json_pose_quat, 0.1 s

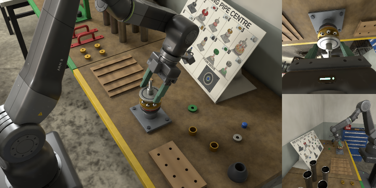R 482 29 121, -50 0 -86, 0 -100 0, 74. Base. Camera 114 -599 809, 34 64 -69, 87 -48 -2
{"arm": {"position": [0.482, 0.029, 0.121], "rotation": [0.001, -0.966, -0.001, 0.260], "gripper": 0.074}, "base": [0.000, 0.000, 0.000]}

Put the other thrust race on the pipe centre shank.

{"arm": {"position": [0.481, 0.029, 0.116], "rotation": [0.001, -0.965, -0.001, 0.260], "gripper": 0.058}}
